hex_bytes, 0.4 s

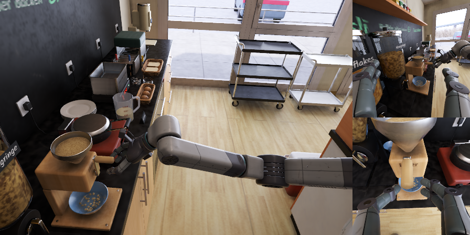R -190 553 510, -75 65 5, 6 0 100, 41, tips 0 -31 145, 12 27 146, -12 27 147. L -230 361 136, -33 7 94, 94 15 32, 126, tips 0 75 145, 12 -74 147, -12 -74 147. Camera 1724, 2 58 82, 100 -3 0

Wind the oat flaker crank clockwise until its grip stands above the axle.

59580050D8008008007AD8007BA7FE80085A7FF80085A7FF8038057FC800800800000800800800800800800800800800
